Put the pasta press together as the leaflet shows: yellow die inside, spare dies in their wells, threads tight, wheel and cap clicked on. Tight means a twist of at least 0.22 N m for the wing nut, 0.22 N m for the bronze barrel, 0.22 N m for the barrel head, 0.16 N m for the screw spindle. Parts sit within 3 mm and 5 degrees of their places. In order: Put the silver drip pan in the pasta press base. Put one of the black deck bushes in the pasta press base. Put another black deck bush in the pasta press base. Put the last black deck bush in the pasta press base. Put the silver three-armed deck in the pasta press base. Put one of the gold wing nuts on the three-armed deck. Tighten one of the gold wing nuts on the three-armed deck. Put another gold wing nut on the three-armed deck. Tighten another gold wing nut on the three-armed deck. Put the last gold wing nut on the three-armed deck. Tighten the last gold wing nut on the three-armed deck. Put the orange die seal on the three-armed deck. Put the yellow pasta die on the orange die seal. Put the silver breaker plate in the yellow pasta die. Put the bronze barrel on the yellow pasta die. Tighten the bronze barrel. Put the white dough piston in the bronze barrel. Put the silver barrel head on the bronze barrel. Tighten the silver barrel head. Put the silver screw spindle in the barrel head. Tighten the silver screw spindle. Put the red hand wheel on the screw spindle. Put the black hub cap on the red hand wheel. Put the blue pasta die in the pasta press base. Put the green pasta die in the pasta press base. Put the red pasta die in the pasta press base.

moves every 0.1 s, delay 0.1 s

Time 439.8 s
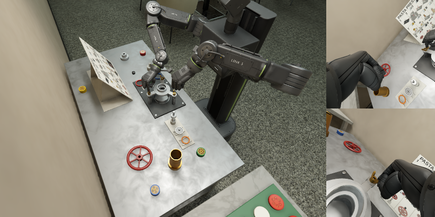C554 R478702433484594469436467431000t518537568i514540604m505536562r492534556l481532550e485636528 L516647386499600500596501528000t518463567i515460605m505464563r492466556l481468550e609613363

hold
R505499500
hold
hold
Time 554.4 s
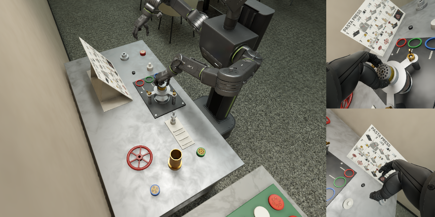C554 R468658503500600499412500452059t512504605i520575606m505575606r492534555l482533550e509636584 L499696438500600500600500497038t512485604i520433605m506435605r492464547l481465543e564631378

L501500499
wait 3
L502500500
hold
hold
L501499500t501490499i500506500m500506499
Lt500496500i500502500m500502500
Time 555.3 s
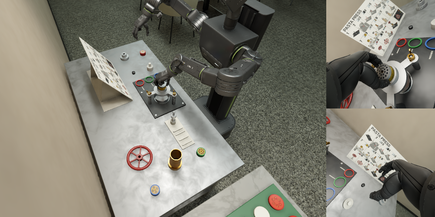C554 R468658503500600499412500452059t512504605i520575606m505575606r492534555l482533550e509636584 L499696438499600500600501497038t513485604i520433605m506435605r492464547l481465543e565631378

Lt500501500i500499500m500499500
Lt500501500m500499500
Lt500502500i500498500m500498500
Lt500502500i500498500m500498500
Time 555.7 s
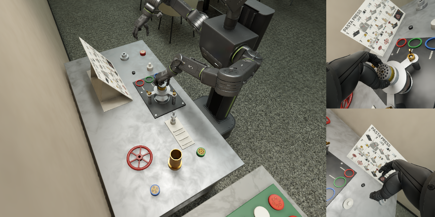C554 R468658503500600499412500452059t512504605i520575606m505575606r492534555l482533550e509636584 L499696438500600500600500497042t512487604i520432605m506434605r492464547l481465543e564631378

Lt500506500i500495500m500495500r500500501l500500501
Lt500509500i500492500m500491500r500501504l500501503
Li500495500r500501503l500501502
Lm500496500r500502505l500501503
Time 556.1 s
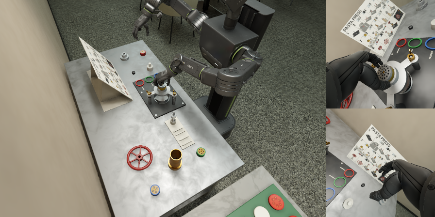C554 R468658503500600499412500452059t512504605i520575606m505575606r492534555l482533550e509636584 L499696438500600500600500497052t512492605i520427605m506429606r492464548l481465544e564631378

Lr500500503
Lr500499503l501502503
Lr500501503l501501504
hold
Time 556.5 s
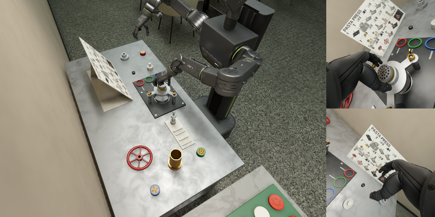C554 R468658503500600499412500452059t512504605i520575606m505575606r492534555l482533550e509636584 L499696438500600500600500497060t512497604i520424605m506424606r492465553l482467547e564631378

hold
L502497499r500500501
L502493499
L501488500
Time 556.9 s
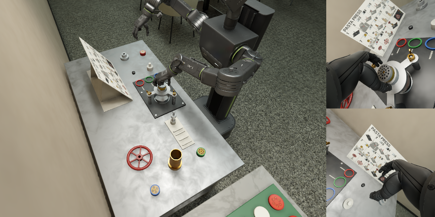C554 R468658503500600499412500452059t512504605i520575606m505575606r492534555l482533550e509636584 L499696438500600500600500497060t512497604i520424605m506424606r492466555l482467550e564631378

L501484500
L501482500
L501481500
L501483499
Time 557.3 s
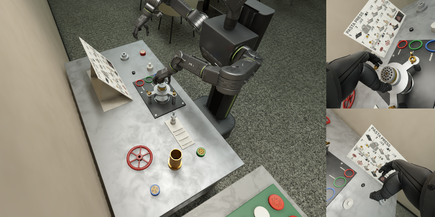C554 R468658503500600499412500452059t512504605i520575606m505575606r492534555l482533550e509636584 L499690438500600500600500497060t512497604i520424605m506424606r492466555l482467550e566628378

L501487499
L501492499
hold
hold
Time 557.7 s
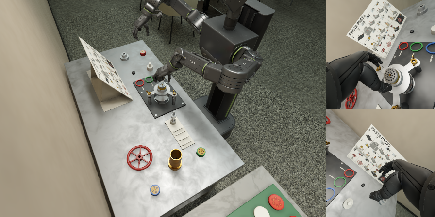C554 R468658503500600499412500452059t512504605i520575606m505575606r492534555l482533550e509636584 L499687438500600500600500497060t512497604i520424605m506424606r492466555l482467550e567627378

hold
hold
L504496490500498500500t500501500m500499500
L506493480500497500500i500499500
L510489467500494500500e526496486
